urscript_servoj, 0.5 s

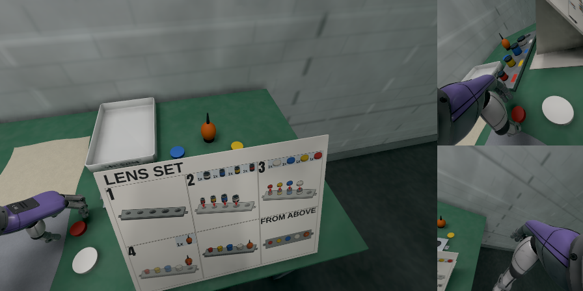R joints 21 128 31 113 114 -69 40, 411 -258 494, 0 0 -100, 100 0 0, 96, tips 15 -12 123, 21 106 124, 4 106 125, -13 107 122. L joints 110 124 -130 124 86 -22 -29, 224 407 44, 0 -1 -100, -94 34 -1, 54, tips 15 -13 124, 24 -81 125, 6 -82 125, -10 -41 66. Torso joints 475. Base. Head 12 50. Camera 140 16 539, 63 13 -77, 21 -98 0
servoj([0.3708, 2.2315, 0.5461, 1.9808, 1.9919, -1.2053, 0.7067]) # right
rq_move(0) # right
set_thumb([0.015, -0.012, 0.123]) # right
set_index([0.021, 0.106, 0.124]) # right
set_middle([0.004, 0.106, 0.125]) # right
set_ring([-0.013, 0.107, 0.122]) # right
servoj([1.9169, 2.1575, -2.2743, 2.1636, 1.4926, -0.3758, -0.5107]) # left
rq_move(112) # left
set_thumb([0.015, -0.013, 0.124]) # left
set_index([0.024, -0.081, 0.125]) # left
set_middle([0.006, -0.082, 0.125]) # left
set_ring([-0.010, -0.041, 0.066]) # left
set_torso([0.475])
set_base([0.000, 0.000, 0.0000])
set_head([0.2092, 0.8737])

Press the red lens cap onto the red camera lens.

servoj([0.3648, 2.2312, 0.5433, 1.9840, 1.9885, -1.2004, 0.7091]) # right
servoj([1.9733, 2.1044, -2.4097, 2.0968, 1.4559, -0.2977, -0.5067]) # left
set_index([0.023, -0.082, 0.125]) # left
set_torso([0.476])
